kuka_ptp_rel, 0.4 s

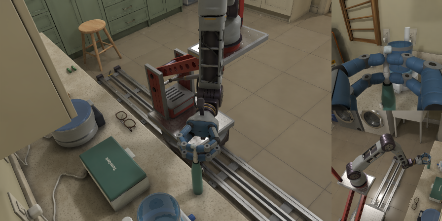R joints 52 50 117 3 -77 91, 685 -576 183, 58 -81 0, -81 -58 -3, 2, tips 18 -10 130, 18 8 130, -18 11 130, -18 -12 130. Torso joints 480. Camera 1024 -853 750, -63 39 -67, 61 78 -12

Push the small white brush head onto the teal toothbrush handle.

PTP_REL {A1 0.05, A2 0.31, A3 -0.22, A4 -0.05, A5 -0.08, A6 0.02}
GRIP(0.0)
